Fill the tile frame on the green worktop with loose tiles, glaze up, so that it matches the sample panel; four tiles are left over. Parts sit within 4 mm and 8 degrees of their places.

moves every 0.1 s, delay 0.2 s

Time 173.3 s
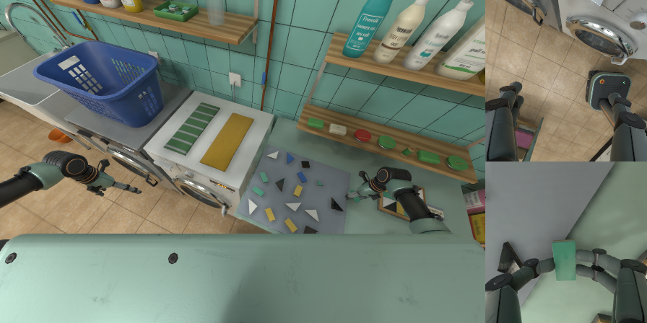C560 R634692317501600498598499519025t500477629i512519631m488519631e615606244 L372661312496600500600504499126t500575645i512426647m488426647e360566242

R522499465500505500500
R522498464500505500500
R521498465500504500500
R522499464500504500500
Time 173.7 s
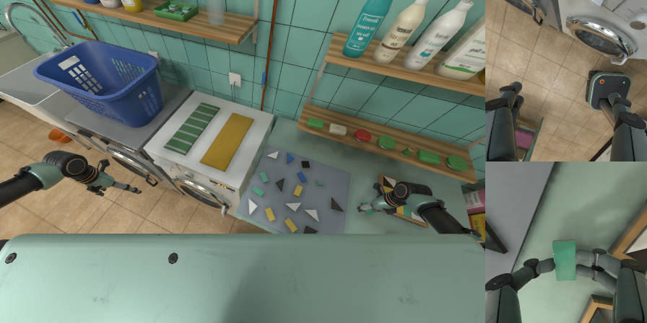C560 R644692302501600498599499513025t500477629i512519631m488519631e623595235 L372661312496600500600504499126t500575645i512426647m488426647e360566242

R522499463500505500500
R521499463500505500500
R521499463500504500500
R522499462500504500500
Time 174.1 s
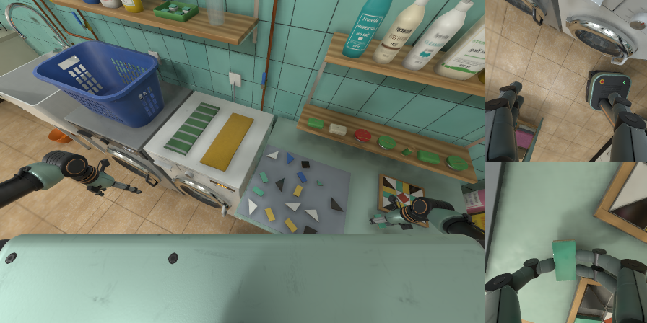C560 R653692288501600498600499506025t500477629i512519631m488519631e629583230 L372661312496600500600504499126t500575645i512426647m488426647e360566242

R522498462500504500500
R520498463500505500500
R519500463500505500500
R519501462500504500500
